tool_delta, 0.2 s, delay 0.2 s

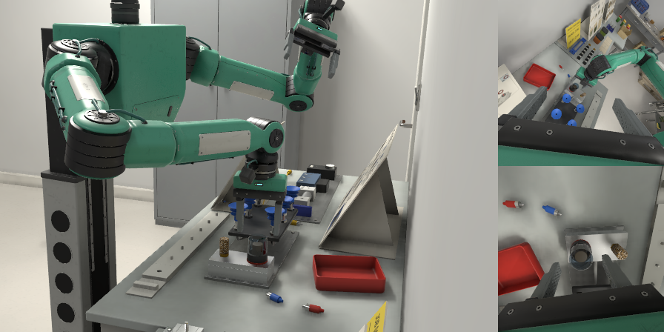R 33 451 1164, -1 100 0, -99 -1 16, 69. L 152 111 1402, -16 60 -78, -93 -37 -9, 110. Base. Camera 575, 1 26 97, 100 -3 0

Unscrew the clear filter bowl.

R499500540500500500493 L500500500
